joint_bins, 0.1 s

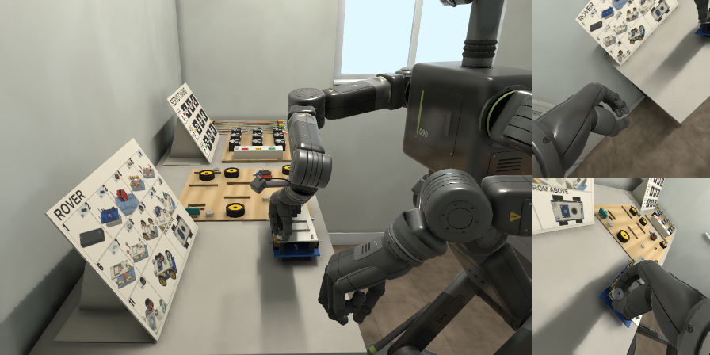R joints 85 -6 -98 72 74 -116 159, 443 19 84, 0 0 -100, 14 -99 0, 21, tips 14 28 124, 24 64 125, 6 63 125, -10 42 56, -22 42 51. L joints 116 85 -120 111 90 -47 0, 429 382 151, 0 0 -100, -91 42 0, 5, tips 15 -37 124, 24 -56 125, 6 -57 125, -10 -40 66, -22 -39 60. Torso joints 337. Base. Camera 641 809 551, -18 -91 -38, -98 20 0

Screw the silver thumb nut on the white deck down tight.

134 133 122 144 123 137 112 71 128 127 128 128 129 128 128 130 128 128 127 129 128 128 128 129 128 129 128 128 127 128 14 128 128 128 128 128 128 128 128 128 128 128 128 128 128 128 127 128 128 128
